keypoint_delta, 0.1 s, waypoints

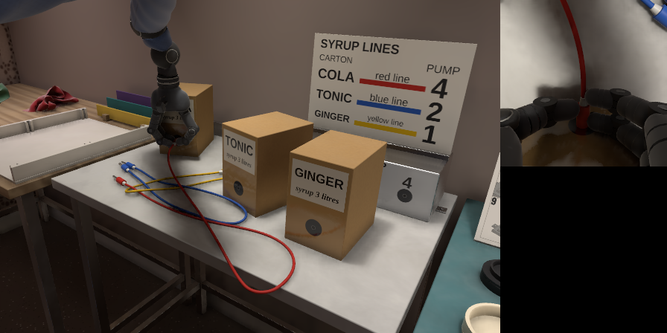R -217 398 1079, 2 100 9, -98 0 21, 6, tips 0 -16 160, 15 11 162, -15 15 162. Base. Camera 1295, 1 40 92, 100 -2 0

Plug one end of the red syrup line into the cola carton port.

R500498499642500466358501529t500427517i500578516m500583513 B500500500
